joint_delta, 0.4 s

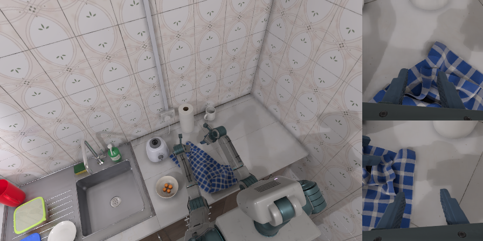R joints 30 -6 83 11 -84 -29, 734 -130 961, 46 29 -84, 53 -85 0, 50. L joints 34 -16 65 3 -67 -27, 772 17 916, 51 -31 -80, -52 -86 0, 42. Torso joints 857. Camera -10 277 2236, 60 -20 -77, -41 -91 -8

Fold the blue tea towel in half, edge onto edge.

L509506437506555498500
